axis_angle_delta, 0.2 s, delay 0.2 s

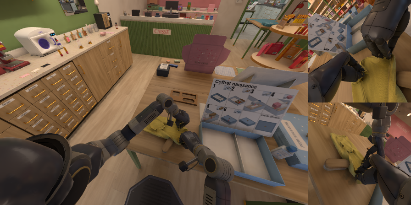R 360 -75 51, 21 12 -97, 85 47 24, 0, tips 15 40 125, 22 50 126, 7 49 126, -12 47 122, -27 49 109. L 462 -57 45, 0 1 -100, -18 98 1, 0, tips 15 -38 125, 21 -50 126, 6 -47 126, -12 -47 121, -28 -49 109. Base. Head 14 48. Camera 109 20 620, 65 17 -74, 25 -97 0

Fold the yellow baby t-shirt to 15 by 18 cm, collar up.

right position: 0.0 0.0 0.0; thumb: 0.5 3.8 -2.1; index: -0.3 -2.2 -1.1; middle: -0.2 -1.2 -0.7; ring: 0.0 0.0 0.0; little: 0.0 0.0 0.0
left position: 1.4 -0.7 1.4; rotation: -0.01 0.03 -1.00 4.7; thumb: 0.5 -4.0 -2.2; index: -0.3 2.2 -1.1; middle: -0.1 1.0 -0.6; ring: 0.0 -0.1 0.0; little: 0.0 -0.1 0.0
base: 0.0 0.0 0.0
